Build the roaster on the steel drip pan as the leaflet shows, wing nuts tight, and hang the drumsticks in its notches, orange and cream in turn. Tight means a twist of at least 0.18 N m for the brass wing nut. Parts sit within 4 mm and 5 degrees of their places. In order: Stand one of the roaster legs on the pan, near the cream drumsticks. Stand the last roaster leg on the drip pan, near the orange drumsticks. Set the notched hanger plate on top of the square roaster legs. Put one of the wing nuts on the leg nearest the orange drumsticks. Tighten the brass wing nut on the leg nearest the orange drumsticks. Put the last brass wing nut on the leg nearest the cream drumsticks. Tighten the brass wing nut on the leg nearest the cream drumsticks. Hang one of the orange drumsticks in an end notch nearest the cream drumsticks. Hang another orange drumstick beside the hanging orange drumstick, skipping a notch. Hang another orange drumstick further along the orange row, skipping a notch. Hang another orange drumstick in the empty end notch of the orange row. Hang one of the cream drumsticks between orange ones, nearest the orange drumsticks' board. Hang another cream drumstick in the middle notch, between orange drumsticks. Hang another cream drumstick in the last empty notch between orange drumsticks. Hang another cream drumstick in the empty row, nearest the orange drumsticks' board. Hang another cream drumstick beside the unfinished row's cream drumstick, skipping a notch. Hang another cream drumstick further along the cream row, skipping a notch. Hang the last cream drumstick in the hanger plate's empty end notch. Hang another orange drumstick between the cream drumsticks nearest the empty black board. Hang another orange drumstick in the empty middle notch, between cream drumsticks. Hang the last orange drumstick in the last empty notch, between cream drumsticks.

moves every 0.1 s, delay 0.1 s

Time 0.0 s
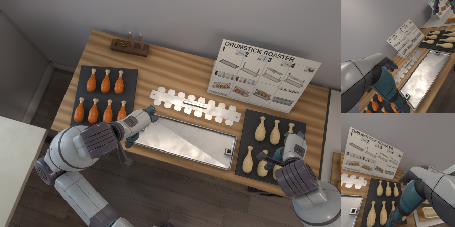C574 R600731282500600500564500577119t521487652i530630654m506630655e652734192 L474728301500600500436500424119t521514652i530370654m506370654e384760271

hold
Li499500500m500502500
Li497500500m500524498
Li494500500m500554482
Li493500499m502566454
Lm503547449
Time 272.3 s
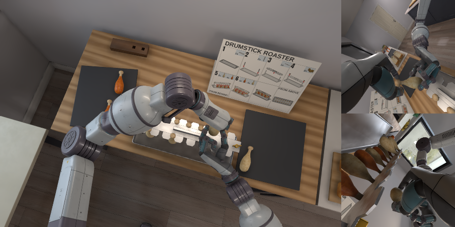C574 R543742304510475596401500510022t522529653i523585655m509556579e618770151 L544721311530592524419512557012t522465653i524420655m509445593e419733289

Lt500496500i500504500
Lt499500500i500501500
Rt500509499i501490498 Lt500495499i501505499m500500499
Rt500503500i500497500 Lt500491497i501509497m500501496
R500500499t500499500i500501500 Lt501488497i502511497
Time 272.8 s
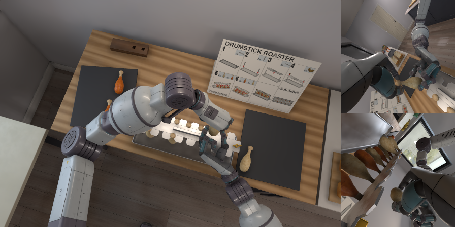C574 R543742304510475596401500510022t522529653i523585655m509556579e618770151 L544721311530592524419512557009t521463653i523422655m509445593e419733289

Lm500500496
R500500498t500499500 Lt501489497i502511497m500500496
R499502492i500501500 Lt501489497m500500496
R499505483t500497500i499503500 Lm500500496
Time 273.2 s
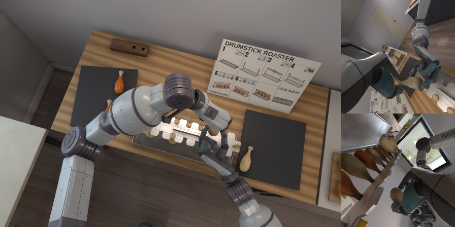C574 R543742304510475596401500510025t522527653i523587655m509556579e618770150 L544721311530592524419512557007t522462653i524423655m509446587e419733289

R500509468499500500500t500494499i499508499m500499504
R503512458496501500500t500499500i500501500m500499507 L499499498m500500496
R512511466490501501500t500498500i500502500m500500507 L497496493
R522508481484502503500t500498500i500502500m500500507 L493493487501500500500m500500496
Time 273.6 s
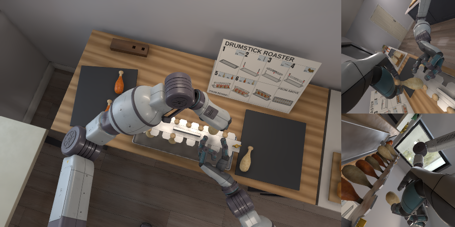C574 R544746292511478597401500511031t522523653i522593655m509555582e618769137 L544722311530592524419512557007t521461653i524423655m509446583e419733289

R528506491482502503500t499496500i499504499m500500506 L486488478503500499500
R529506493481502503500t499500500i499501500m500499506 L479486470504500499500m500499498
R527504493481502503500t500499500i500501500 L477487465505500499500
R525505492481502503500t500501500e521465497 L477492464505500500500
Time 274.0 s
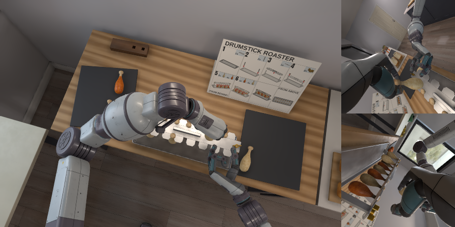C574 R555750285513504599401499513034t521521653i521595655m509555591e626757129 L539717302531591528419510558007t521461653i524423655m509445579e413733288

R525507493481502503500e520464499 L480501467504500500500
R525509494481503503500i500499500e520461501 L482509472504500500500
R525510495481503503500e519459503 L485525476504501499500
R525510496481502503500e517462505 L488538479505501499500
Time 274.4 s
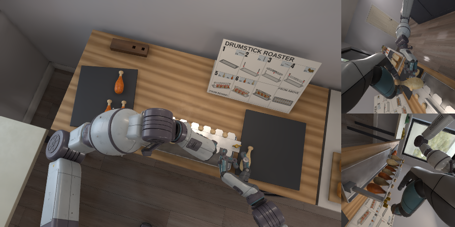C574 R566754282516532594401499517033t521522653i522595655m509554593e636740128 L530716288532588535419506558007t521461653i524423655m509445579e404735285

R524512495481502503500 L491547485505500499500
R523513494481502503500 L495549490505500499500
R522516495481502504500t500501500 L496549493505501499500
R522518497481502504500 L497547493505501499500
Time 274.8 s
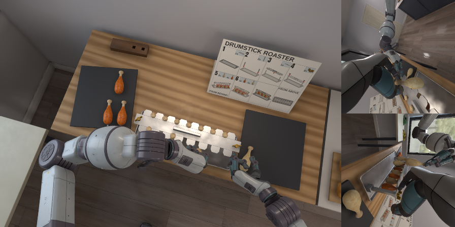C574 R576761279516557580402499520032t521522653i522594655m509554593e641726130 L526735281533584542419503558007t521461653i524423655m509445579e394747277

R520520498481502504500 L497546497505500499500
R518520499482502504500 L498542502504500500500
R517525498482502504500 L500528508503500500500t503489498
R515529498484502503500 L503513511
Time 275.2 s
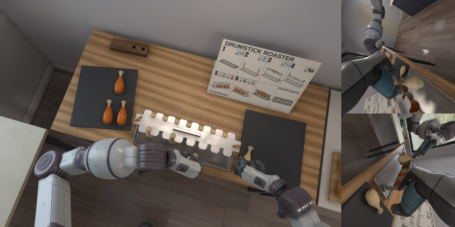C574 R585770277514578561403499523032t521522653i522594655m509554593e642727135 L525755280534581548419500559007t521461653i524423655m509445579e386757268

R509528498490501502500 L503504508
R503521498496501500500
R501511498
R499503499 L499499499
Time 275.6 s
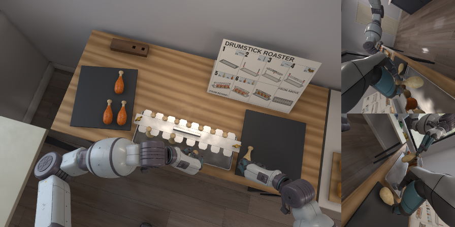C574 R589782275512587548403499525032t521522653i522594655m509554593e640732139 L526759284534580549419499559007t522462653i524423655m509445579e386758267

R499500500500500500500
hold
L500500502
R499502501500502500500 L500499508
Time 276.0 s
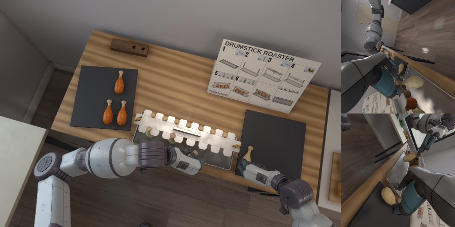C574 R589782275512587548403500525032t521522653i522594655m509554593e640733139 L525759284534580549419499559007t522462654i524423655m509445579e386758267

R497505502500504500500 L501499515
R495510503500508500500 L503500521
R494514505501510500500 L505501523
R495519504501508500500 L504502520
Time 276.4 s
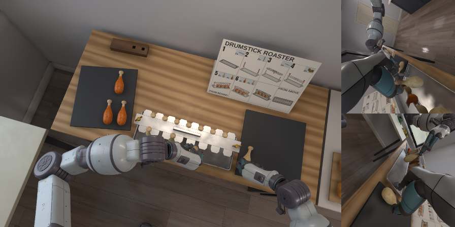C574 R588785276515587547405500531032t521522653i522594655m509554593e640734139 L526759289534580549419499559007t523462654i524423655m509445579e386757268

R497522502500505500500 L503503515t501492498i501509498
R498519501 L501503508t500497499i500503499
R499513501t500501500i500498500 L500503503t499500500i501500500
R500507501t500504500i500495500 Lt500501500i501499500
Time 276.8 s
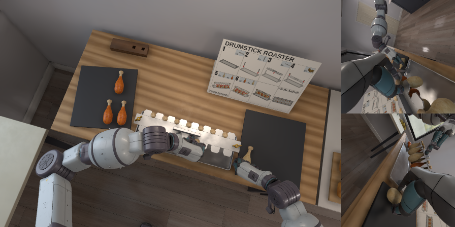C574 R586793277519587546408500539032t521522653i522594655m509554593e638739139 L528759296535580548419499559008t523462654i524422655m509445579e388756269

Ri500495500 Lt500501500i500499500
R500501500t500504500i501495500 Lt500501500i500499500
Rt500498500i501495500 L500502501t500503500i500497500
Ri501495500 L500494501t499506500i499493500m500501504
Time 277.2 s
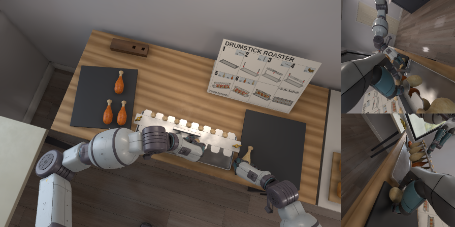C574 R586795277519587546408500539026t521525653i522589655m509554593e637740139 L527759296535580549419500559010t523464654i524421655m509445579e388756269

Rt500498500i500495500 L500485501t499505499i499492500m500502508
Rt500501500i500499500 L499474498i499496500m500502509
Rt500506499i500496499m500500499 L500467496499500500500i499500500m499500508
Rt501511499i501492498m500499496 L506461501496499501500t500501500i500501500m499499506
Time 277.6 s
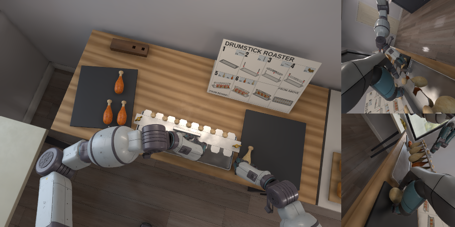C574 R586795277519587546408500539026t521523653i523584655m509554593e637740139 L527753296535580549419499559018t522469653i523414655m509447586e389753272

R500499500t501512498i501490497 L513456511492499502500t500502500i500499500m500500503
R501492500500501500500m500500496 L519454518490499502500m500499503
R502481499501500500500t501512498i502489497m500500496 L520454522489499502500t500502500i500498500
R498467497504499498500m500500496 L518452523489498502500t500503500i500498500
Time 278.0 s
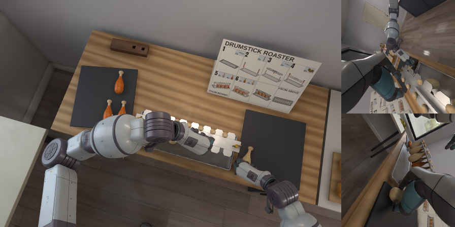C574 R586794277520587546408500540022t522526653i523583654m509554589e637739139 L532735299532585541418503558020t522470653i523413655m509446592e400744281

R493458495508498497500m500500496 L516452522489498502500
R489459491513497496500 L517469519491499501500i499498500
R488463489516496495500t500512498i501489498m500500496 L518490516494499501500
R486465488518496494500 L513508511497499501500
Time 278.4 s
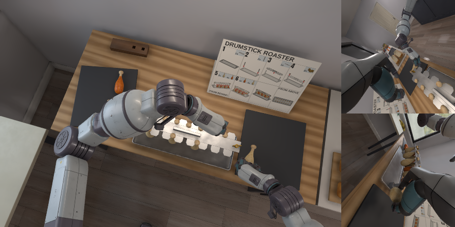C574 R584778275522580556407499537022t522526653i523583654m509554584e641730134 L539717308530592527417510555024t521473653i523411655m508445593e415731289

R485464488518496494500 L508514507
R484467489518495494500m500501498 L502512503
R484469493518495494500
R482475500519495495500
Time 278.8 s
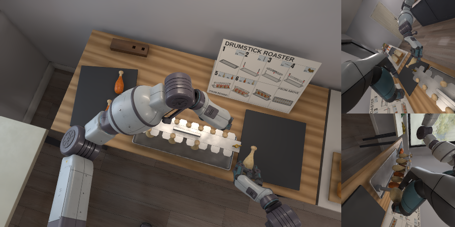C574 R578762271525560576405499531022t521526653i523583655m509554580e643716125 L544721311528593524417511554025t521473653i522410655m508445593e418732289

R480481507519495495500 L501501500
R478488514519496496500
R477492519519496496500
R475497525518496496500
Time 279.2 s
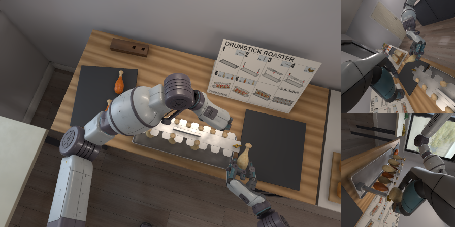C574 R569752274522535591403499524022t521526653i523583655m509555579e640726122 L544721311529593525417511554025t521473653i522410655m508445593e418732289

R472500529519496496500
R471503531519496497500
R472504531519495497500
R473504531519495496500
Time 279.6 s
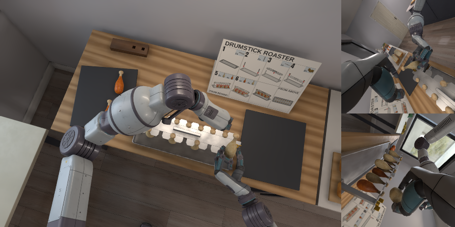C574 R557750286518507598402498518022t521526653i523583655m509555579e629753131 L544721311528593525417511554025t521473653i522410655m508445593e418732289

R474503531518496496500
R477495528515496497500
R481486525512497498500
R490482517507498499500
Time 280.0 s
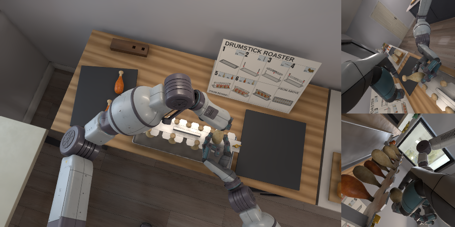C574 R546749300511481597401499512022t521526653i523583655m509555579e620768144 L544721311528593525417511554025t521473653i522410655m508445593e418732289

R497483508
R500489502
hold
hold
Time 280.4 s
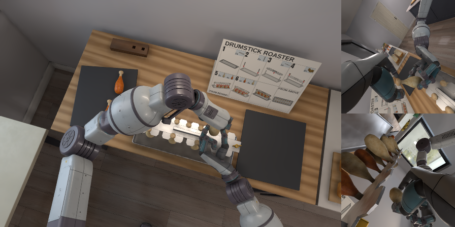C574 R543742304510474596400500510022t521526653i523583655m509555579e619769151 L544721311528593525417511554025t521473653i522410655m508445593e418732289

hold
hold
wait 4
L500501499t500499500i500501500
L501502498t500496500i501505500
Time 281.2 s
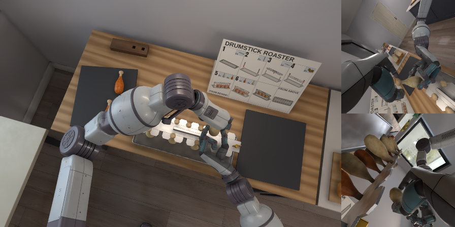C574 R543742304510475596400500510022t521526653i523583655m509555579e619768151 L544721311529593525417511554025t521473653i522410655m508445593e418732289

L502502498
L502501499t500496500i501505500
Rt502512498m500501499 Lt500497500i500505500
Lt500497500i500505500
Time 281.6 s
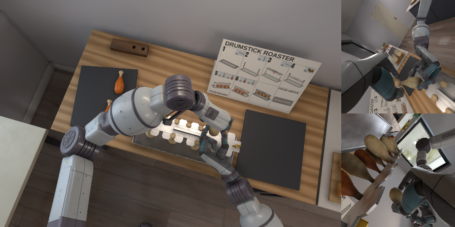C574 R543742304510475596400500510022t521526653i523583655m509555579e619768151 L544722311528593525417511554018t522469653i523415655m508445593e419733289

Lt500497500i500505500
Lt499497500i500505500
Lt500497500i501505500
Lt500497500i500501500
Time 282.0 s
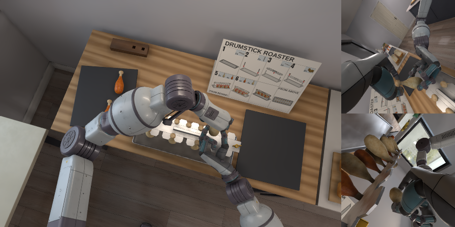C574 R543742304510475596400500510023t522526653i523583655m509556578e619768151 L544722311529593525417511554012t521465653i523421655m508445593e419733289

Lt500497501i500499500
Lt500496500
Rt501509499i501491498 Lt500495500
Rt500503500i500497500 Lt500498499i501505499
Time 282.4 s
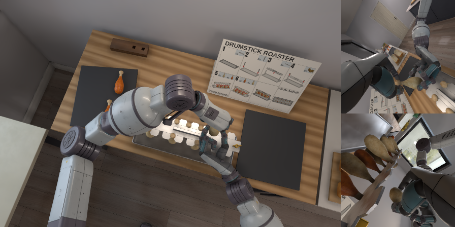C574 R543742304510475596400500510023t522526653i523583655m509556578e619768151 L544722311529593525417511554009t522462653i523420655m508445593e419733289

R500500499t499500500i500501500 Lt500495498i501510497m500500497
Rt500499500 Lt501491497i502514496m500501496
R500500499i500501500 Lt501489497
R500502493t500499500 Lt501488497m500500496
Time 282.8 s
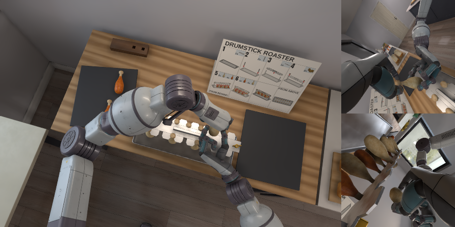C574 R543742304510475596400500510025t522525653i523585655m509556578e619768151 L544722311529593525417511554007t522462653i524423654m508446590e419733289

R499505484t500497500i500502500 Lm500500496
R499508470t500494500i499509500m500499504 Lm500500496
R503509461t500493500i499511500m500498508 Lm500500496
R521507465t500496500m500498509
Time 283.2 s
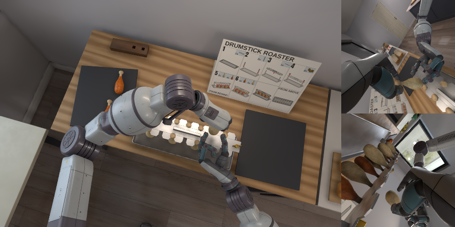C574 R543745295509475596400500510032t522521653i522591655m509555581e619769144 L544722311529593525417511554007t521462653i524423654m509446585e418733289

R540503476t500499500m500500509 L501499498m500500496
R549502483e523461468 L501500494501500500500
R550503485t500501500m500501504e521460471 L500502486502500500500m500500497
R549503486e518461474 L498501471503500499500m500499498
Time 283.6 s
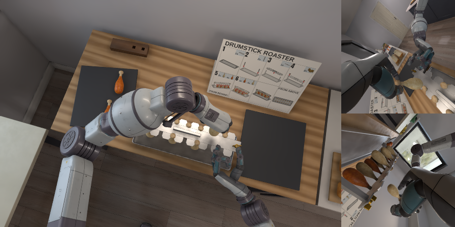C574 R559746284509475596400500509037t522519653i522597655m509554591e625757127 L544722309529592526417511554007t521462653i524423654m509446581e418733289

R549501486e516462477 L496500458504500499500
R550500485e514462479 L496501451505500499500
R548500486e512463481 L497505451506500499500
R538500490e507473487 L500512455507500499500
